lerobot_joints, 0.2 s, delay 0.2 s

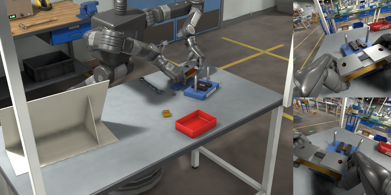R joints 121 32 -123 131 39 -53 131, 441 -19 36, 0 43 -90, 100 -1 0, 34, tips 16 12 125, 15 76 125, 6 45 63, -10 43 56, -21 41 51. L joints 114 60 -115 135 46 -49 101, 439 129 39, 0 -42 -91, -100 0 0, 32, tips 16 -13 125, 15 -76 125, 6 -45 63, -10 -44 56, -22 -42 51. Torso joints 180. Base. Camera 1408 -1533 909, -54 69 -47, 80 60 -4
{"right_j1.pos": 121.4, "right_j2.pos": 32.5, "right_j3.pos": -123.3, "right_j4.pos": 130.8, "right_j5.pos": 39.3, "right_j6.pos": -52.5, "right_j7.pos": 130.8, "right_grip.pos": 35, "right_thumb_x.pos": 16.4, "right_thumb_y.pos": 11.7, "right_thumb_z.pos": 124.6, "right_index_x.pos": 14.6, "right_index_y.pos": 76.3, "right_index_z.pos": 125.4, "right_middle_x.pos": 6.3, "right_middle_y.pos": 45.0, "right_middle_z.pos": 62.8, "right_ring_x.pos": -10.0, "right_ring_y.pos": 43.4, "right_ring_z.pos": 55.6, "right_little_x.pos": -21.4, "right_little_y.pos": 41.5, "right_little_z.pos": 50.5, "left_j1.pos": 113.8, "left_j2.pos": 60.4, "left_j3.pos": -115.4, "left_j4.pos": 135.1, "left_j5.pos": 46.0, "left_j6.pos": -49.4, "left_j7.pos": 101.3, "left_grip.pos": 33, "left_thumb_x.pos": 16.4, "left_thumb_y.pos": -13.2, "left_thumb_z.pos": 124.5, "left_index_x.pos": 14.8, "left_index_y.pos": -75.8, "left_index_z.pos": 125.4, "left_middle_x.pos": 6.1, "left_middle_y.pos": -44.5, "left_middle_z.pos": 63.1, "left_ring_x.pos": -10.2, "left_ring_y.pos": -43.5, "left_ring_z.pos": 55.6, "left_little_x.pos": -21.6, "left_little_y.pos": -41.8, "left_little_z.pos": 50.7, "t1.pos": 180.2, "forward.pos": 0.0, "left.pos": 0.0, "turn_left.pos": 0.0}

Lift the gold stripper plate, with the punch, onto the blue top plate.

{"right_j1.pos": 122.7, "right_j2.pos": 32.6, "right_j3.pos": -122.6, "right_j4.pos": 131.1, "right_j5.pos": 41.4, "right_j6.pos": -52.5, "right_j7.pos": 130.1, "right_grip.pos": 51, "right_thumb_x.pos": 15.4, "right_thumb_y.pos": 0.7, "right_thumb_z.pos": 124.6, "right_index_x.pos": 14.6, "right_index_y.pos": 90.3, "right_index_z.pos": 125.4, "right_middle_x.pos": 6.3, "right_middle_y.pos": 44.0, "right_middle_z.pos": 67.8, "right_ring_x.pos": -10.0, "right_ring_y.pos": 41.4, "right_ring_z.pos": 59.6, "right_little_x.pos": -21.4, "right_little_y.pos": 40.0, "right_little_z.pos": 53.5, "left_j1.pos": 114.0, "left_j2.pos": 60.6, "left_j3.pos": -115.4, "left_j4.pos": 135.2, "left_j5.pos": 46.5, "left_j6.pos": -49.4, "left_j7.pos": 101.1, "left_grip.pos": 18, "left_thumb_x.pos": 17.4, "left_thumb_y.pos": -26.7, "left_thumb_z.pos": 122.5, "left_index_x.pos": 15.5, "left_index_y.pos": -63.7, "left_index_z.pos": 123.4, "left_middle_x.pos": 6.1, "left_middle_y.pos": -44.6, "left_middle_z.pos": 63.1, "left_ring_x.pos": -10.2, "left_ring_y.pos": -43.7, "left_ring_z.pos": 55.5, "left_little_x.pos": -21.2, "left_little_y.pos": -41.0, "left_little_z.pos": 51.5, "t1.pos": 180.3, "forward.pos": 0.0, "left.pos": 0.0, "turn_left.pos": 0.0}
